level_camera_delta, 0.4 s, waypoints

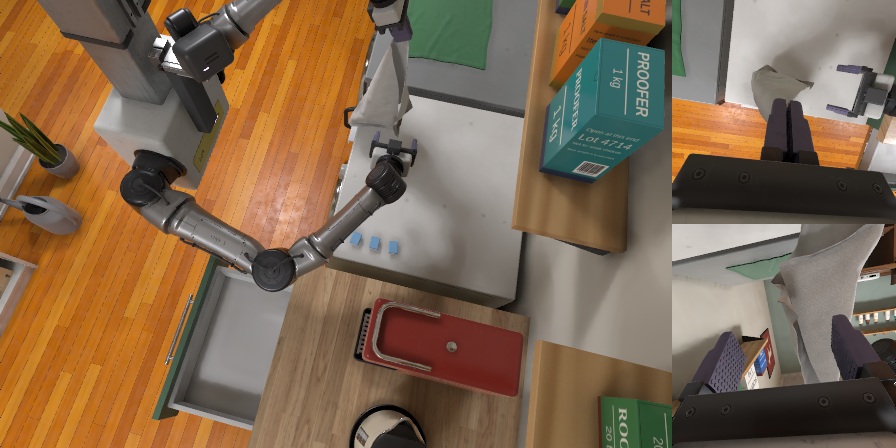R 151 980 571, 22 44 87, -97 0 24, 86. L 148 761 724, 44 89 -11, -22 -2 -98, 2. Base. Camera 2036, 0 94 33, 100 0 0

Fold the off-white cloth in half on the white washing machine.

R510514536493500502481 L500500500500500500498 B500500500
